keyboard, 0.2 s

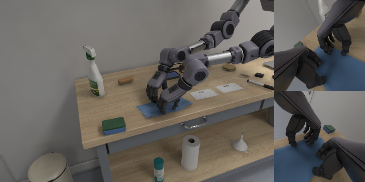R 82 525 827, 7 99 -8, -75 0 -66, 32, tips 15 23 124, 23 71 125, 5 70 126, -13 70 122, -33 72 109. L 113 524 749, 0 99 11, 100 0 2, 33, tips 15 -23 124, 23 -71 125, 5 -71 125, -13 -70 121, -33 -72 109. Base. Camera 1425, -3 49 87, 100 7 0

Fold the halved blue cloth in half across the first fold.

R> f5 L> f6 x1
